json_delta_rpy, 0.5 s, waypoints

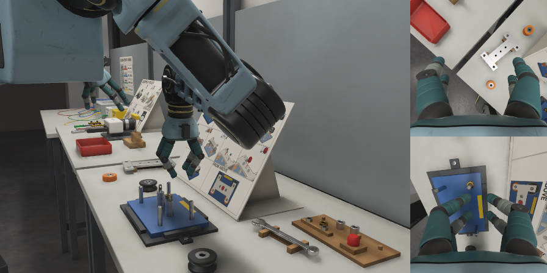R 360 -1 104, 4 10 -99, 92 -38 0, 23, tips 19 -20 131, 19 20 131, -19 20 131, -19 -20 131. L 400 425 229, 42 20 -88, 42 -91 0, 112, tips 19 66 131, 19 -66 131, -19 -66 131, -19 66 131. Base. Camera -180 -676 353, 67 72 -19, 73 -68 0

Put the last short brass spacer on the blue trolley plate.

{"right": {"position": {"x": 12.1, "y": -167.1, "z": 8.0}, "rotation": {"roll": -6.1, "pitch": 2.1, "yaw": -38.0}, "index": {"index_x": 0.0, "index_y": 0.5, "index_z": -0.4}, "middle": {"middle_x": 0.0, "middle_y": -0.1, "middle_z": 0.1}, "ring": {"ring_x": 0.0, "ring_y": -0.6, "ring_z": 0.0}}, "left": {"position": {"x": 0.0, "y": -0.5, "z": 0.5}, "rotation": {"roll": 0.1, "pitch": -0.1, "yaw": 0.0}, "index": {"index_x": 0.0, "index_y": -0.1, "index_z": -0.1}, "middle": {"middle_x": 0.0, "middle_y": -0.1, "middle_z": -0.1}}, "base": {"forward": -0.1, "left": 0.0, "turn_left": 0.0}}
